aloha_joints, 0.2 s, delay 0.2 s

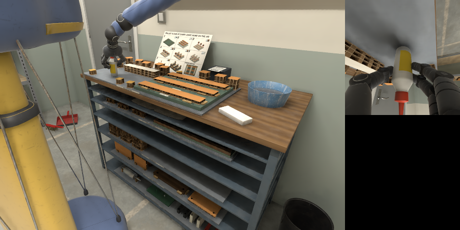R joints 81 34 -122 124 -17 -51 19, 635 31 972, 52 41 -75, -61 79 1, 35, tips 0 -31 176, 15 30 178, -15 24 177. Torso joints 921. Base. Camera -479 -688 1267, 85 24 -46, 28 -96 1
[1.409, 0.586, -2.131, 2.163, -0.299, -0.888, 0.331, 0.23, 0.000, -0.031, 0.176, 0.015, 0.030, 0.178, -0.015, 0.024, 0.177, 0.921, 0.000, 0.000, 0.000]

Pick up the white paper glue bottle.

[1.426, 0.557, -2.113, 2.139, -0.436, -0.842, 0.453, 0.14, 0.000, -0.015, 0.171, 0.015, 0.015, 0.173, -0.015, 0.014, 0.174, 0.920, 0.000, 0.000, 0.000]
